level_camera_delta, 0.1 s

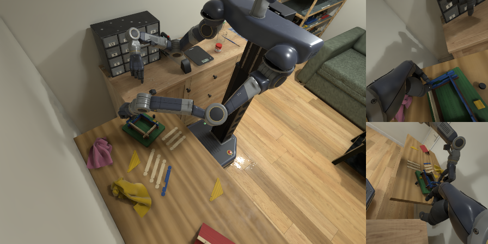R -181 771 836, 4 99 -15, 23 -16 -96, 21, tips 15 22 124, 15 72 126, 6 43 74, -10 40 66, -21 39 60. L -206 811 584, 0 100 0, 86 0 -51, 0, tips 15 -39 125, 16 -55 126, 6 -43 71, -10 -41 63, -21 -39 57. Base. Camera 904, 7 82 57, 100 -8 0

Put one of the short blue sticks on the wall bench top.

R500500500500500500499t500500500i500500500m500500500r500500500l500500500 L501494500500500500500t500496499i500503499m500500500r500500500l500500500 B500500500
